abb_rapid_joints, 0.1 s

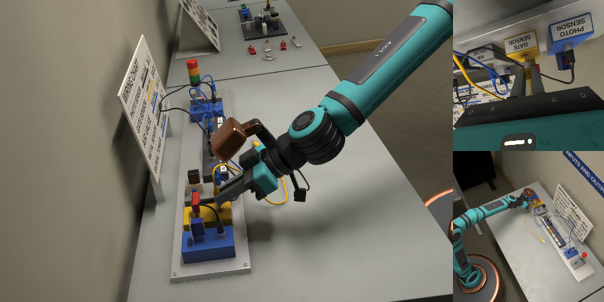R joints -3 3 117 -83 22 96, 814 -41 83, 80 -33 -50, 39 92 0, 13. Camera 1005 703 627, -24 -83 -50, -93 35 -14
MoveAbsJ [-3.3,2.8,116.9,-82.7,22.4,95.9], vmax, fine, tool0;
g_MoveTo 12.5;

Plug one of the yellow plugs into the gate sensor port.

MoveAbsJ [-3.3,3.1,117.3,-84.3,22.3,97.7], vmax, fine, tool0;
g_MoveTo 0.4;
